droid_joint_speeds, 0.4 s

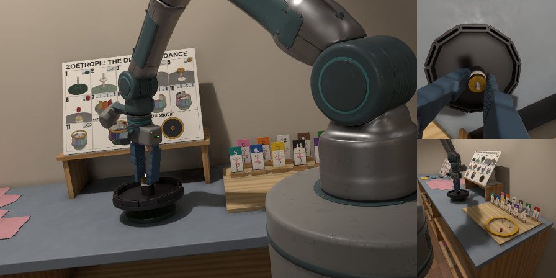R joints -44 48 90 2 33 82, 493 454 843, 9 12 -99, 63 77 15, 29. Torso joints 179. Base. Camera -696 223 1213, 97 4 -23, 1 -99 -11

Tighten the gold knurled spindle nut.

[-0.06, 0.02, -0.04, -0.44, 0.11, 2.04, 0.74, 0.000, 0.000, 0.000, 0.000]
